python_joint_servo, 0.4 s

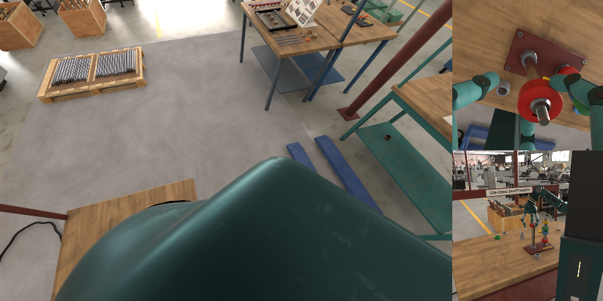R joints -92 10 111 24 -93 143, 28 373 216, 6 -4 -100, 73 -68 7, 64, tips 0 -46 153, 33 19 153, -32 19 153. Torso joints 842. Base. Camera 71 -51 919, 31 -38 -87, -78 -63 0
arm.servo_j([-1.611, 0.169, 1.945, 0.423, -1.622, 2.488])
arm.gripper.move(0.064)
arm.move_thumb(0.000, -0.046, 0.153)
arm.move_index(0.033, 0.019, 0.153)
arm.move_middle(-0.032, 0.019, 0.153)
torso.move(0.842)
base.move(0.000, 0.000, 0.000)

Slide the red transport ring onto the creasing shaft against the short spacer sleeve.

arm.servo_j([-1.769, 0.320, 1.567, 0.141, -1.660, 2.539])
arm.gripper.move(0.048)
arm.move_index(0.020, 0.012, 0.150)
arm.move_middle(-0.020, 0.012, 0.150)
